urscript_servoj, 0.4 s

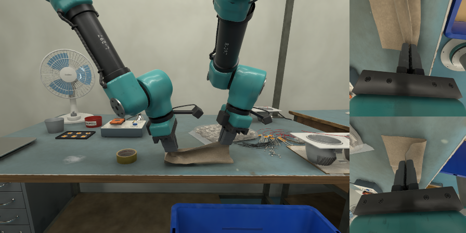R joints -7 59 72 -6 46 54, 768 -134 72, 5 28 -96, -68 -69 -24, 2. L joints -18 52 113 -90 19 33, 651 -3 61, 33 -9 -94, -88 -38 -27, 3. Camera 223 -285 277, 82 52 -23, 53 -85 1
servoj([-0.1276, 1.0373, 1.2513, -0.1063, 0.8102, 0.9470]) # right
rq_move(250) # right
servoj([-0.3086, 0.9156, 1.9702, -1.5657, 0.3364, 0.5758]) # left
rq_move(248) # left

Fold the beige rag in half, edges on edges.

servoj([-0.1488, 1.1256, 1.0954, -0.1606, 0.9766, 1.0068]) # right
rq_move(254) # right
servoj([-0.3170, 0.9356, 1.8642, -1.0247, 0.3072, 0.0793]) # left
rq_move(242) # left
